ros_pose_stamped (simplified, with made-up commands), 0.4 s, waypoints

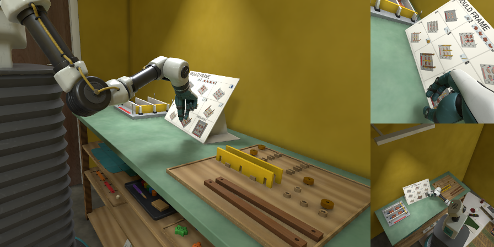R 515 -334 883, 3 -2 -100, 95 33 2, 17, tips 15 31 124, 23 63 125, 6 63 125, -10 40 66, -21 39 60. Base. Camera -237 -936 1126, 76 59 -27, 62 -78 5
pose: {position: {x: 0.5150, y: -0.3337, z: 0.8829}, orientation: {x: 0.580, y: 0.814, z: -0.001, w: 0.016}}
gripper: {position: 0.0169}
thumb: {thumb_x: 0.0151, thumb_y: 0.0308, thumb_z: 0.1244}
index: {index_x: 0.0233, index_y: 0.0627, index_z: 0.1252}
middle: {middle_x: 0.0064, middle_y: 0.0627, middle_z: 0.1254}
ring: {ring_x: -0.0097, ring_y: 0.0399, ring_z: 0.0662}
little: {little_x: -0.0213, little_y: 0.0391, little_z: 0.0598}
base: {forward: 0.0000, left: 0.0000, turn_left: 0.000}

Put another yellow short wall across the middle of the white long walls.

pose: {position: {x: 0.4906, y: -0.4740, z: 0.8819}, orientation: {x: 0.683, y: 0.731, z: -0.001, w: 0.009}}
gripper: {position: 0.0171}
thumb: {thumb_x: 0.0152, thumb_y: 0.0303, thumb_z: 0.1244}
index: {index_x: 0.0233, index_y: 0.0637, index_z: 0.1252}
middle: {middle_x: 0.0063, middle_y: 0.0637, middle_z: 0.1254}
ring: {ring_x: -0.0097, ring_y: 0.0400, ring_z: 0.0663}
little: {little_x: -0.0206, little_y: 0.0393, little_z: 0.0595}
base: {forward: 0.0000, left: -0.0001, turn_left: 0.000}
